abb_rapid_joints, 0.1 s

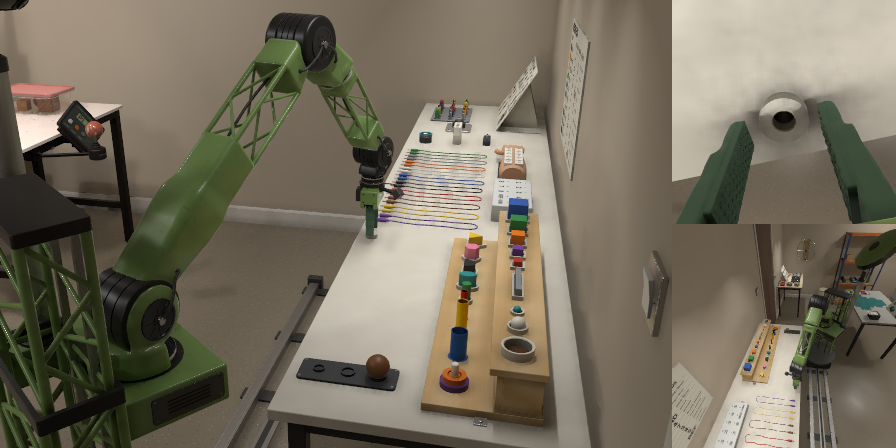R joints -17 49 93 0 39 69, 891 258 20, 0 0 -100, -79 -61 0, 48. Torso joints 550. Base. Camera -374 -1151 826, 58 72 -38, 78 -63 0
MoveAbsJ [-17.2,48.5,92.9,0.2,38.6,69.3], vmax, fine, tool0;
g_MoveTo 47.7;
Set_torso [550.1];
Set_base [0.0,0.0,0.0];

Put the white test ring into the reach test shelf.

MoveAbsJ [-17.2,49.2,93.1,0.2,37.7,69.3], vmax, fine, tool0;
